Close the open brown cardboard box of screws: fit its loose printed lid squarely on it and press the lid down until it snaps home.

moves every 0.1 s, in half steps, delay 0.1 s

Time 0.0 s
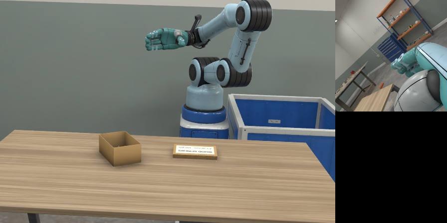C516 R499558700485513402402486514114t518487647i525624648m505625649r485625645l467623622e578527656

hold
R500500489501496496500t500503501i500496501m500496500r500496500l500497501
R501498475503492491500t500505501i500495501m500495500r500495500l500497502
R503496461505486487500m500495500r500495500
R505496457507486488500t500505501i500497500m500498500l500499501
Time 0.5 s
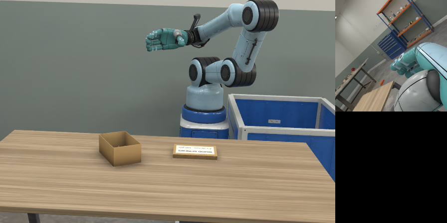C516 R500558698488514402401489510111t518491648i525619650m505621649r485621645l467620624e584528658

R505498457506486489500t500501500i500501500r500499500l500502499
R506498460506488489500i500500499m500499500l500499501
R506498460506490489500
R506500460509490488500i500499500
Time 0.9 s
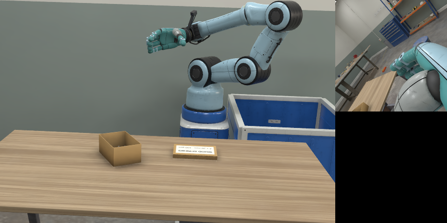C516 R501558690499518402400496501107t518493648i525618649m505619649r485619645l467620624e610528673

R506500460510490491500
R505502462510488491500
R505502462509490493500
R503502461508490490500
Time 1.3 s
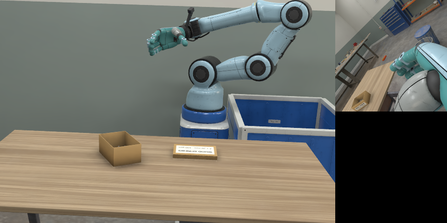C516 R502559683508523403400503493107t518493648i525618649m505619649r485619645l467619625e629528699

R504502459510490491500
R505502457510488491500
R507502456511488493500
R507502456511488493500
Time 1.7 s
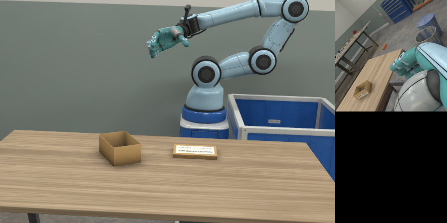C516 R504559676516528405401509486107t518493648i525618649m505619649r485619645l467619625e634524730

R508504454511488493500
R506504449511488493500
R506504441513484494500
R506506436517482493500
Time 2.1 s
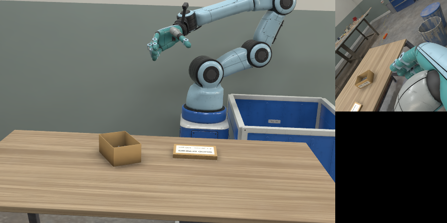C516 R505560668525533409403514478107t518493648i525618649m505619649r485619645l467619625e626518757

R507506426519478494500
R510510414524476494500
R511512400525472496500
R511514391529468498500
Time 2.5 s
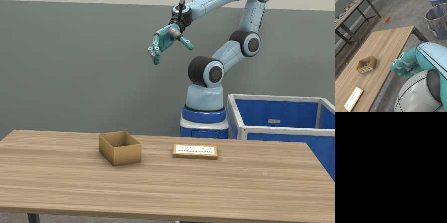C516 R508562655538542418408521468107t518493648i525618649m505619649r485619645l467619625e605505773

R511516387530466500500
R512518383529466502500
R516518380528466506500
R517518381526466509500
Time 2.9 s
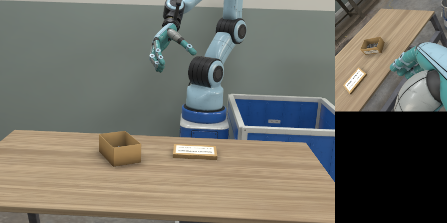C516 R510566636553556436415528455107t518493648i525618649m505619649r485619645l467619625e577490769

R521518382526466511500
R519518388524466515500
R517520389522466516500
R516522391519466518500
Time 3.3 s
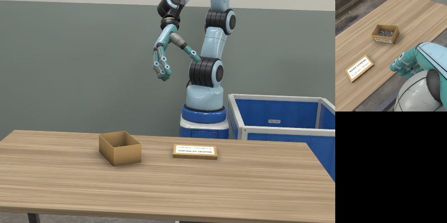C516 R514570617559569458424530443107t518493648i525618649m505619649r485619645l467619625e557480752

R517524389519464519500
R515524393515464523500
R514522397513464524500
R516522402510466525500
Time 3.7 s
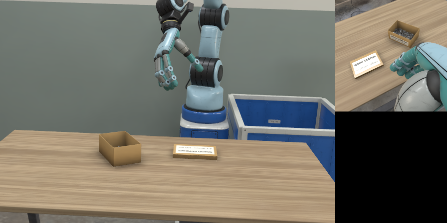C516 R517574599557580479434528430107t518493648i525618649m505619649r485619645l467619625e545478731

R519524405508466524500
R521524407506466525500
R519524411503464527500
R520528414501464526500
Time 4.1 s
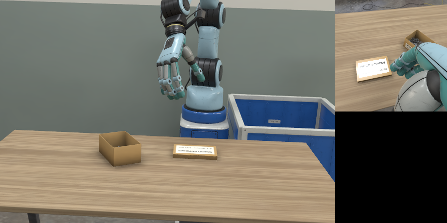C516 R520579583546588495446523419107t518493648i525618649m505619649r485619645l467619625e539480713

R521532418499464525500
R520536422498464525500
R516536425493464525500
R516536427491464524500
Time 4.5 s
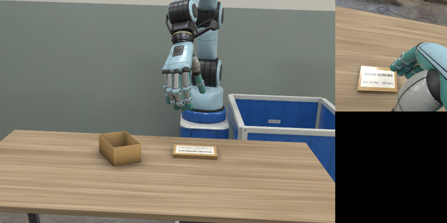C516 R523584569532595504463516409107t518493648i525618649m505619649r485619645l467619625e538484698

R515534429489464524500
R516534431487464523500
R516532438486466521500
R513526452488470517500
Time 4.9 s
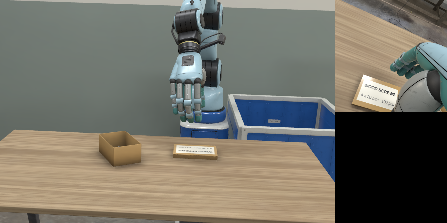C516 R525591556517598504482507402107t518493648i525618649m505619649r485619645l467619625e537489687

R510516467490478511500
R506508483
R502502494
hold
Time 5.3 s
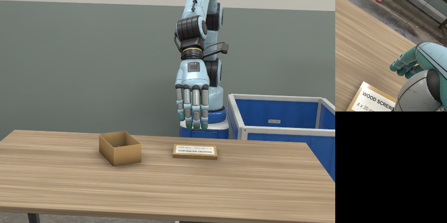C516 R527593550510599501494501400107t518493648i525618649m505619649r485619645l467619625e537492681

hold
hold
R493520502m500499500r500499500l500502499
R486542503t500502500i500499500r500498500l501500500
R482566504498500499500t500507501i500497500m500498500l500499501
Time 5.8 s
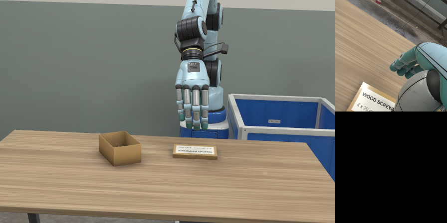C516 R526594550510599500494501400107t518493648i525618649m505618649r485619645l466619624e537492681

R483572505t500501500i500501500m500499500l500499500
R488572504498502499500i500501500l500499501
R490568503i500501500
R497558501i500499500
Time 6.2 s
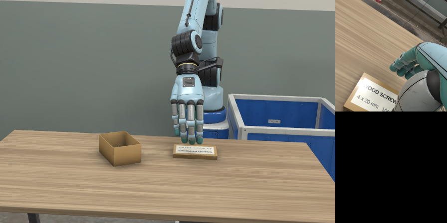C516 R523605551511599499494500400104t518496648i525618649m505617649r485618645l467616626e535496678

R500548500
R503536499
R503528499
R503522499
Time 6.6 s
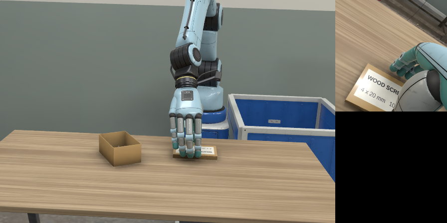C516 R523615551511599499493500400104t518495648i525617649m505617649r485618645l467618625e535500675

R501514498
R500514500
Rm500502501
R501512503t500503500i500497500m500496501r500497500
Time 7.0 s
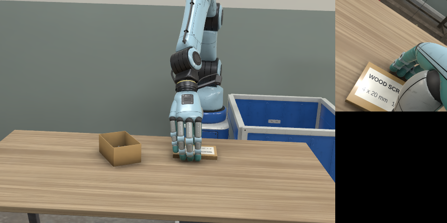C516 R523616550510599498493499400104t518495648i525617649m505615648r485618645l467618625e535501674

Rt500507500i500494500m500493501r500493500l500498501
Rt500510500i500491500m500489501r500490500l500495502
R501510503t500512500i500490499r500495500l500494503
R501504503t500508501i500498500m500497500r500496500l500493503
R503496503t501521500i500491500m500493499r500496500l500493503
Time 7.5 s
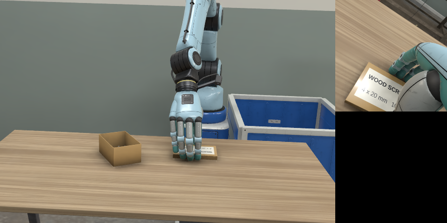C516 R523616550510599498493498400089t518502648i525607649m505610649r485609645l467613627e535501674

R503480503t501533497i500484500m500488499
R501458503t501531497r500494500l501496501
R499434502t500522498i500485500r500496500l501495500
R499422502t499512499i500491500m500494500r500497500l500496500
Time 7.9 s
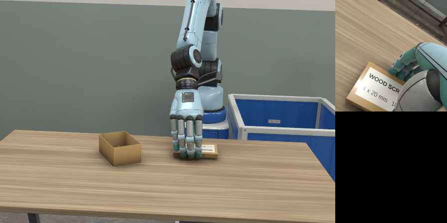C516 R523614551511599499493500400078t519510648i525605649m505606649r485606645l467606630e535499675

R499434502t499510499i500493500m500495500
R500458500t499509500i500494500m500496500
Rt500508500i500496500m500497500
Rt500506500i500497500m500498500r500499500
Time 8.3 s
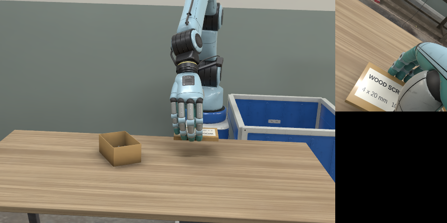C516 R523602551511599499493500400079t518508648i525604649m505605649r485605645l467602630e536495679

Rt500505500m500499500
hold
R490494498501504498500t500505500i500498500
R474480497501512498500
R453468494501524496500
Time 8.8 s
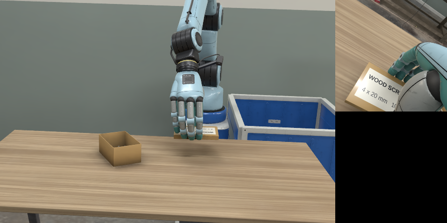C516 R523602551511599499493500400080t518507648i525605649m505605649r485605645l467602630e535495679

R435458491501534496500
R422458491501540496500
R414458492503542497500
R409464493503542497500
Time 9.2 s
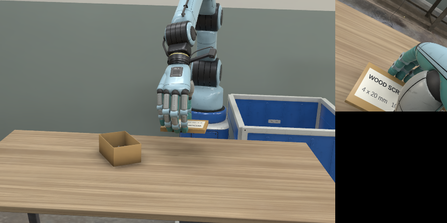C516 R513596550513599498476501403080t518507648i525605649m505605649r485605645l467602630e534493680

R407472492503542497500
R408480490503542497500
R407484488503542497500
R410492489503542497500
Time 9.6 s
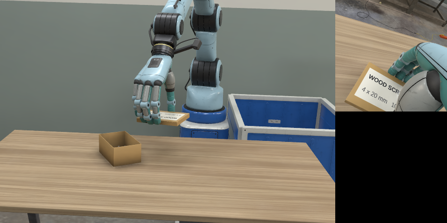C516 R497590548515599496452504412080t518507648i525605649m505605649r485605645l467602630e530493678

R412494490503542497500
R416500491503542497500
R419502490503542497500
R422508491503542497500
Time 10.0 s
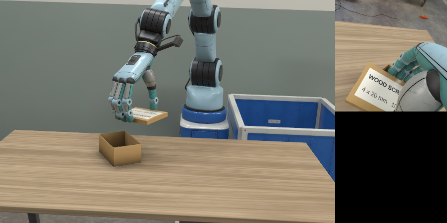C516 R481589547517598494432507427080t518507648i525605649m505605649r485605645l467602630e526496674

R429510491501542496500
R441514494503540499500
R453512496503532499500
R471510498502522501500
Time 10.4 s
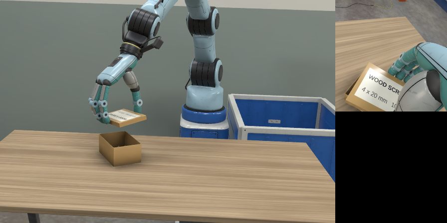C516 R469591546518598491416511446080t518507648i525605649m505605649r485605645l467602630e521500669

R485506499
R496502499500504500500
hold
hold
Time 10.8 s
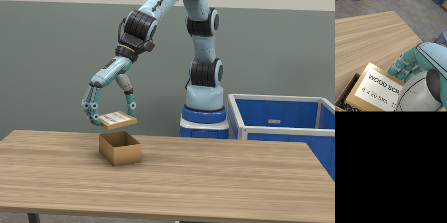C516 R465592545517598490411511455080t518507648i525605649m505605649r485605645l467602630e520502666

hold
R502514494500502500500
R506530489498504499500
R508544484
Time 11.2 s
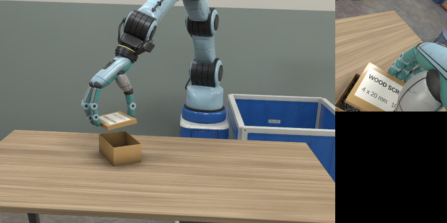C516 R465593545517598490411511455080t518507648i525605649m505605649r485605645l467602630e520503666

R511544483
R507536488
R505530493
R503518499499500502500
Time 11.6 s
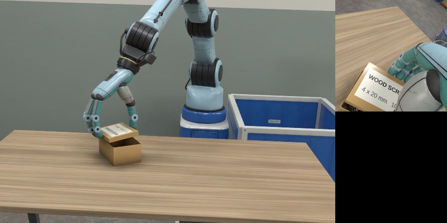C516 R466600542518598489411511456080t518507648i525605649m505605649r485605645l467602630e520506663

R506512502
R509504503
R511500504
R510500502
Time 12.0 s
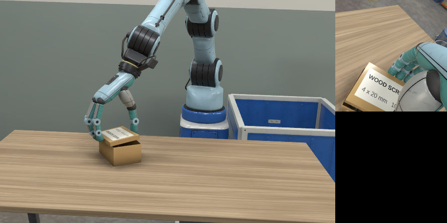C516 R467603542517598489411510456080t518507648i525605649m505605649r485605645l467602630e520506662

R508500496
R505500493
R505502491
R506502494501500504500
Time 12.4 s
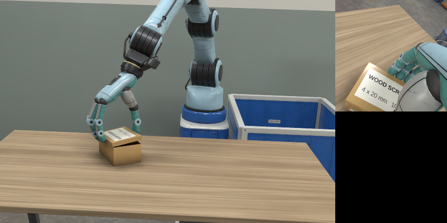C516 R468603542517598489411510456080t518507648i525605649m505605649r485605645l467602630e521506662

R509506493502500511500
R510506495503500516500
R510508495503500516500
R510506497502500513500
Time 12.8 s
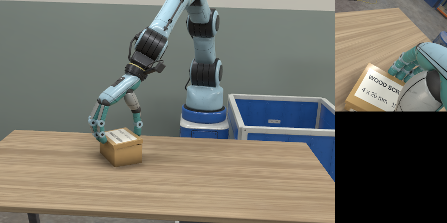C516 R469604541511599490410505456080t518507648i525605649m505605649r485605645l467602630e522507661

R510506497502500511500
R505506498
R503508497501500504500
R501510498
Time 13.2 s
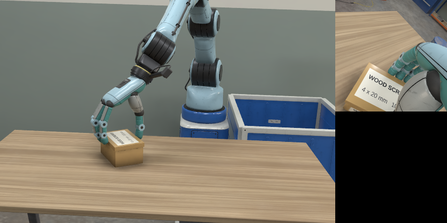C516 R470605540505599491410500457080t518507648i525605649m505605649r485605645l467602630e525508660

R500510500
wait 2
Ri499498500
Rt500504500
hold
Rt500507500i500496500m500498500r501499500
R499508502t501515500i500492500m500496500r501498500
Rt501524499i500488500m500493500r501497500
